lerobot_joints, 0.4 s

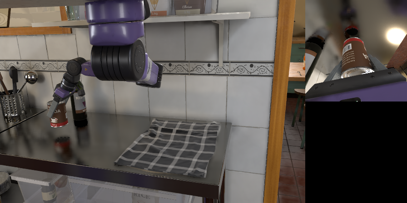R joints -47 71 -84 95 -109 63 0, 187 630 986, -42 36 -83, -64 -76 -1, 80. Torso joints 478. Camera 56 -740 1416, 41 86 -30, 90 -44 -5
{"j1.pos": -46.5, "j2.pos": 70.6, "j3.pos": -84.4, "j4.pos": 95.4, "j5.pos": -109.3, "j6.pos": 63.1, "j7.pos": -0.2, "grip.pos": 72, "t1.pos": 477.8}

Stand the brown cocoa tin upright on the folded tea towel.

{"j1.pos": -44.2, "j2.pos": 70.7, "j3.pos": -84.5, "j4.pos": 97.7, "j5.pos": -108.7, "j6.pos": 63.7, "j7.pos": -0.3, "grip.pos": 60, "t1.pos": 478.0}
